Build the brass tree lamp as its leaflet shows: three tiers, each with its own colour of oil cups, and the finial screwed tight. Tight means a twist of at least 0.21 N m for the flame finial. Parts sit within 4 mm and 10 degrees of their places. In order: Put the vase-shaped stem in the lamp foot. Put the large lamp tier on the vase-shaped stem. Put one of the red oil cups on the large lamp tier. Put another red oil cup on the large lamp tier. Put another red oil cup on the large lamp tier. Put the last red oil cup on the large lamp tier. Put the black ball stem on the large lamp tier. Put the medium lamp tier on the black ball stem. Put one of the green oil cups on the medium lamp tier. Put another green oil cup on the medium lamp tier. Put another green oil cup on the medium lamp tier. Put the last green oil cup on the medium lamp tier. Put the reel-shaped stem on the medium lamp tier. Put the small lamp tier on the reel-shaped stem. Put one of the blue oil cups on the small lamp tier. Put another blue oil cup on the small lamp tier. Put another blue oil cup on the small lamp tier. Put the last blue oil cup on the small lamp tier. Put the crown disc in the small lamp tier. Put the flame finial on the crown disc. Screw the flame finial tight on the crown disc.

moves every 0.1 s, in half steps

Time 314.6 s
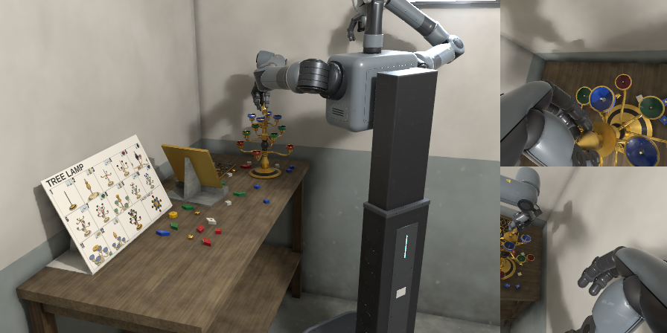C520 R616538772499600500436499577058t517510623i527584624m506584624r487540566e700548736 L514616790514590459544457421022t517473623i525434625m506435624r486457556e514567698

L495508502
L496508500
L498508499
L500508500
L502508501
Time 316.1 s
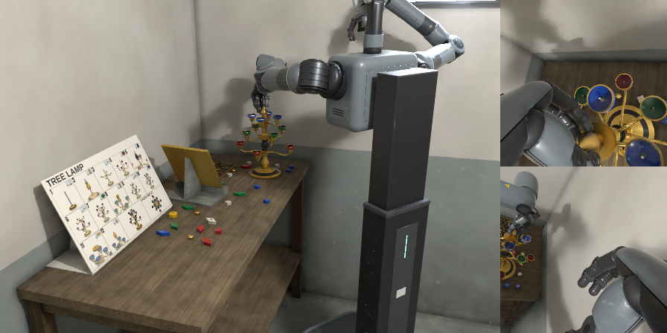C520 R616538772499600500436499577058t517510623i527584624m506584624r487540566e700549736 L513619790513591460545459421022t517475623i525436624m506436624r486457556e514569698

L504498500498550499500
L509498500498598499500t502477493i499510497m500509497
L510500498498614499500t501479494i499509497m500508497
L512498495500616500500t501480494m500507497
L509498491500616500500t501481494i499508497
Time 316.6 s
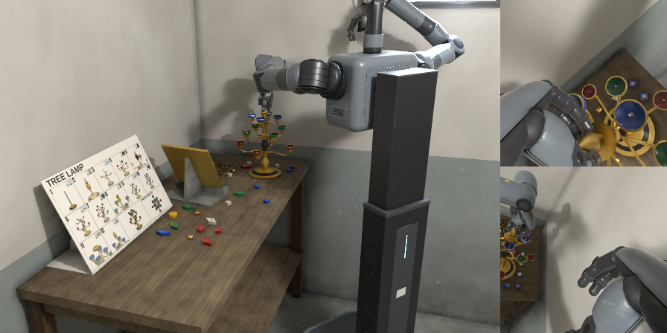C520 R616538772499600500436499577058t517510623i527584624m506584624r487540566e700548736 L515619789476591465465458416022t517475623i525435624m506436624r486457556e513569698

L507500490498616499500
L505500489497614501500t501482495
L504500488497614501500i499508498m500507498e512484506
L500500487497616501500
L498500486498616499500
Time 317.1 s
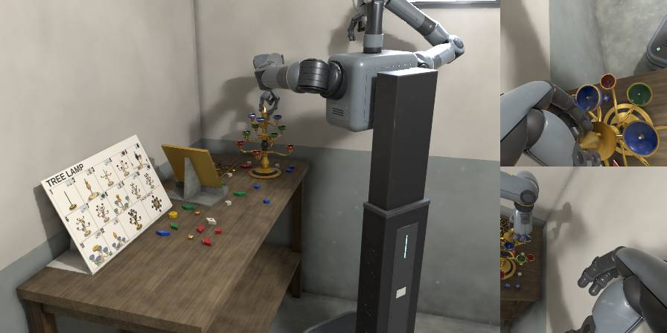C520 R616538772499600500436499577058t517510623i527584624m506584624r487540566e700548736 L515619788458590505410458492023t518474623i525435624m506436625r486457556e514567699

L496500487500616500500
L493500487499616502500
L489500490499616502500
L488502492499614502500t500487497i500506499m500505498
L487502495499614502500t500496499i500502499m500502499
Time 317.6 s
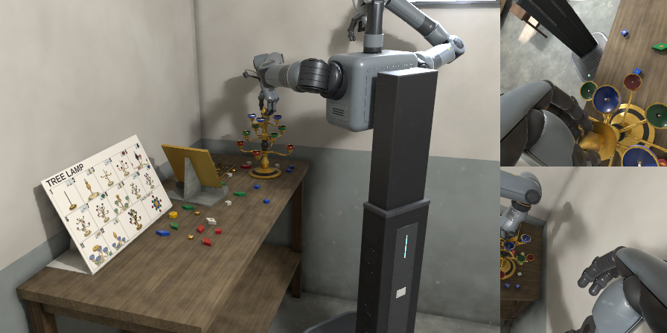C520 R616538772499600500436499577058t517510623i527584624m506584624r487540566e700549736 L514619787485590540451458576023t517475624i525435624m506436624r486457556e518565701

L487500498499608502500t500501500i500499500m500499500
L491500500499568502500i500498500m500498500
Lt500501500i500498500m500498500
Lt500502500i500497500m500498500
L500500500502500501500t500505500i501494500m500493500r500501502
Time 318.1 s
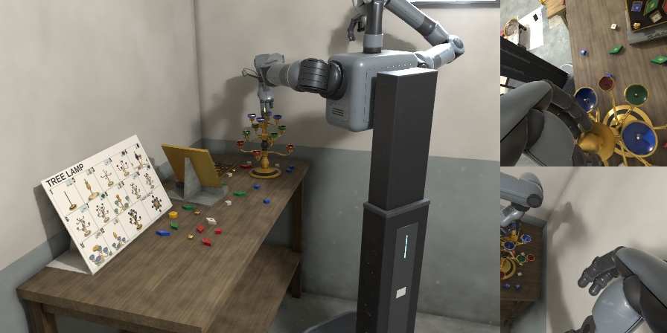C520 R616538772499600500436499577058t517510623i527584624m506584624r487540566e700549736 L513619787502591542486458590029t517478624i525431624m506433625r486457556e520564702

Lt500506500i501493501m500489500r500501505
Lt500504500m500492500r500501505
Lm500497500r500501505
L503500499500492500500i500499500r500501505e497492501
L504498500500450500500r500501504
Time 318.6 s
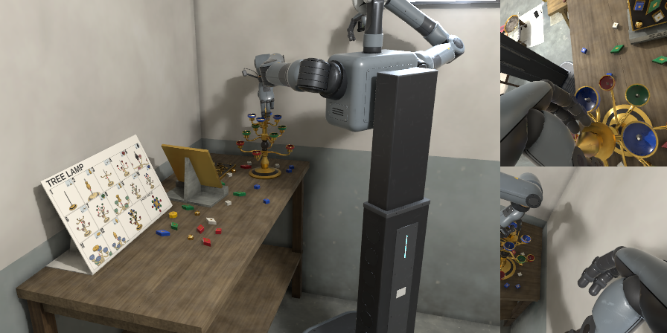C520 R616538772499600500436499577058t517510623i527584624m506584624r487540566e700549736 L513619787498590543479458588042t517483624i526425625m506424625r487459564e519564702

L509494500498406499500t500499500r500501503
L511496501498386499500
L509498505500384500500
L507498508502384501500e479508489
L506498510503384499500e475508487
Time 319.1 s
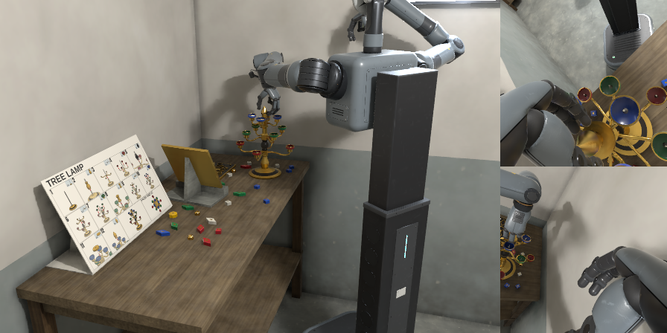C520 R616538772499600500436499577058t517510623i527584624m506584624r487540566e700549736 L514618787462590519413458525041t517482624i526425625m506424625r487460566e517565701

L503498511501382498500e481508488
L502498510501382498500e482508491
L499498511500384500500e486508488
L497498510500384500500e488508489
L495498509502384501500e488506494
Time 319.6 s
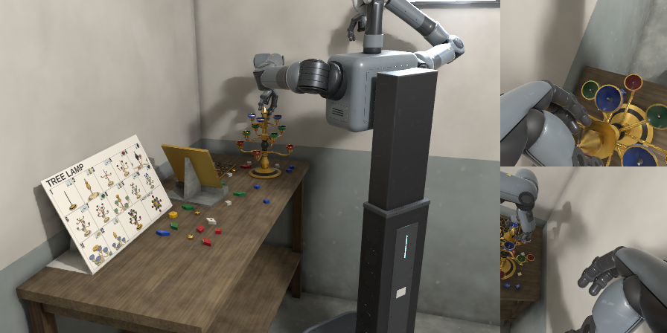C520 R616538772499600500436499577058t517510623i527584624m506584624r487540566e700549736 L514618789465590475438458434041t517482624i526425625m506424625r487460566e513567698

L492500507502384501500
L491500504500384500500
L489500503500382500500
L490498502502384501500
L491498500502384501500e504502502
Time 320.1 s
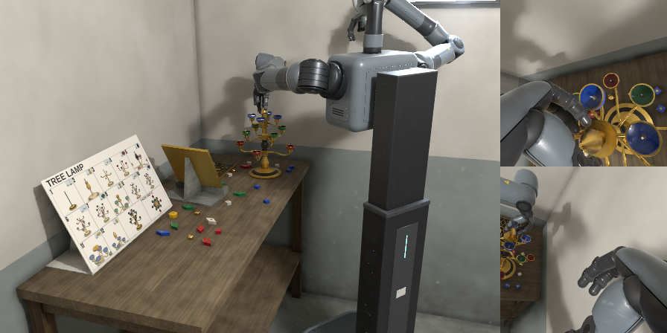C520 R616538772499600500436499577058t517510623i527584624m506584624r487540566e700549736 L513618789506590458531458415041t517482624i526425625m506424625r487460566e513569698

L490498497500384500500e511498505
L491500495500384500500e514498507
L494500495500384500500
L496500491500384500500
L496500491500384500500
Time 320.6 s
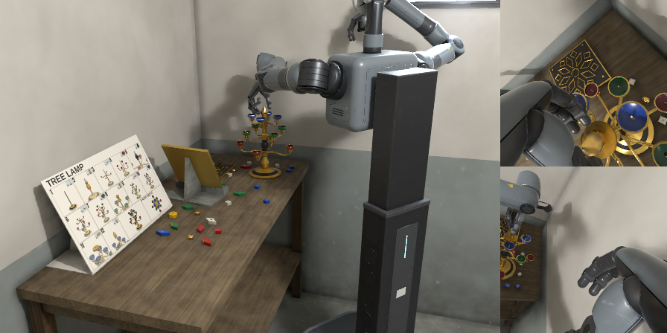C520 R616538772499600500436499577058t517510623i527584624m506584624r487540566e700548736 L512618789541590487590457489041t517482624i526425625m506424625r487460566e517569700

L497500489500384500500
L501500489499386502500e520494510
L504504488497386501500t500497500i500503500m500503500e514482507
L505502491500386500500t500492500i499509500m500508500e510484507
L505502491500392500500t500488500i499512500m500512500e511494505
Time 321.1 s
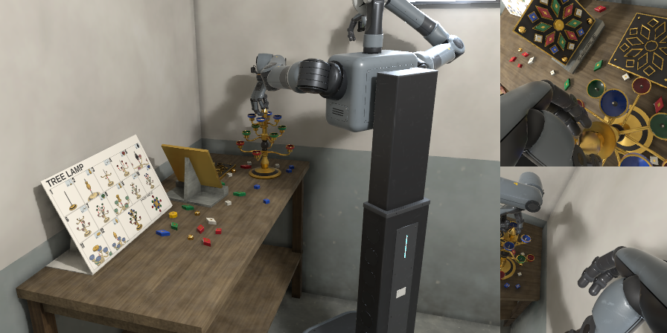C520 R616538772499600500436499577058t517510623i527584624m506584624r487540566e700548736 L512618788531590530552458574030t517477624i526431625m506429625r487460566e521568702

L505502494498432499500t500499500i500501500m500501500e510496503
L502502496498476499500t500494499i500503499m500502499r500500499e504496502
Lt501487497i500505498m500504498r500500497
Lt501485496i499508498m500507498
L498500499500508500500t501494498i500504499m500501499r500500497
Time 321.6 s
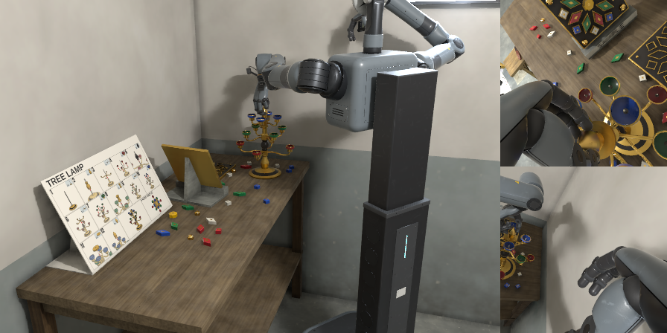C520 R616538772499600500436499577058t517510623i527584624m506584624r487540566e700548736 L513618787525590535537458583023t517473623i525433624m506433624r487460564e522567702

L495500502500550500500t501493498m500502499r500500497
L491500504500594500500t500491498i500505499r500500497
L491498509502614501500t500489497i500506498m500503499r500500497
L495498509502616501500t500487497m500504499r500500497
L497500510500616500500t501485496i499507498m500505498
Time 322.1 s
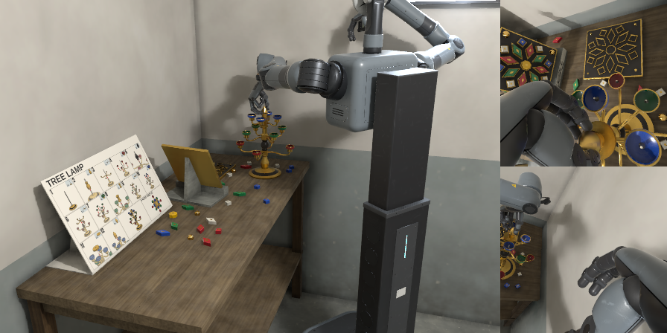C520 R616538772499600500436499577058t517510623i527584624m506584624r487540566e700549736 L512619788543590502588458523023t517473623i525434624m506434624r487460559e519567701

L500500509500616500500t501484495r500499498
L503498508502616501500t501483495i499509498m500507498e472494488
L504498506503616499500r500499499
L504500505501616498500r500499499
L507500504501616498500
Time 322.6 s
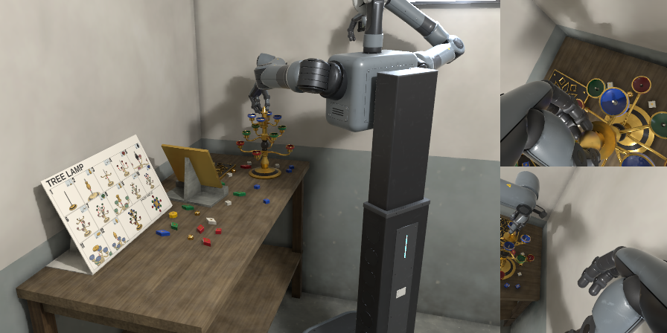C520 R616538772499600500436499577058t517510623i527584624m506584624r487540566e700549736 L513619789522590463561458433022t518472623i525434624m506434624r487458557e514566699

L508500502500616500500
L507500499500616500500e488494494
L506500496501616498500
L505500494499616497500t499484496r500499500
L504500493498616499500
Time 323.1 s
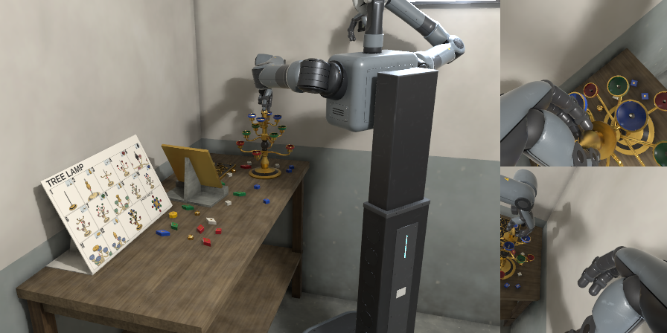C520 R616538772499600500436499577058t517510623i527584624m506584624r487540566e700549736 L514619789477590464469458415022t518472623i525434624m506433624r486458557e511566697

L503500490500616500500
L501500489500616500500
L499502488498616499500
L497502489498616499500
L495502488497616501500e517484511
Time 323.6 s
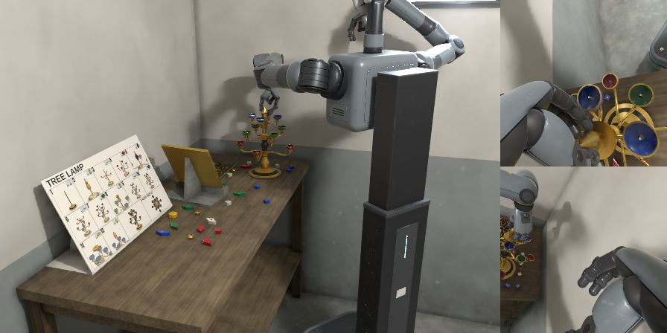C520 R616538772499600500436499577058t517510623i527584624m506584624r487540566e700549736 L515618788458590504410458488022t517472623i525434624m506433624r486457557e513566698

L492502489497616501500
L489502490497616501500
L488502492499616502500
L488502494499616502500t500489497i500507499m500507498
L487502495499616502500t500496499i500502499m500502499
